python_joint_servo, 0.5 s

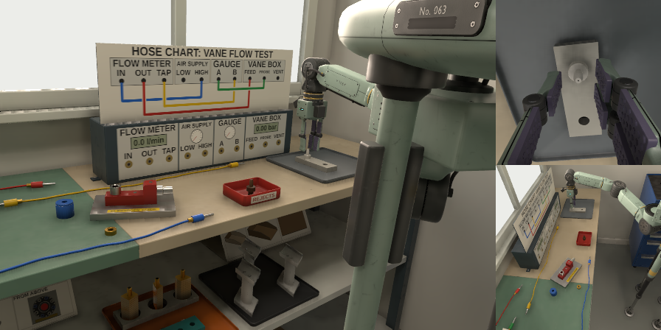R joints 37 100 -81 59 -86 102 6, 866 -76 65, 0 0 -100, 31 -95 0, 34. Torso joints 564. Base. Camera -348 444 392, 92 -24 -30, -24 -97 5
arm.servo_j([0.640, 1.748, -1.422, 1.029, -1.494, 1.789, 0.098])
arm.gripper.move(0.034)
torso.move(0.564)
base.move(0.000, 0.000, 0.000)

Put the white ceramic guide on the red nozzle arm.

arm.servo_j([0.654, 1.715, -1.438, 1.061, -1.507, 1.758, 0.110])
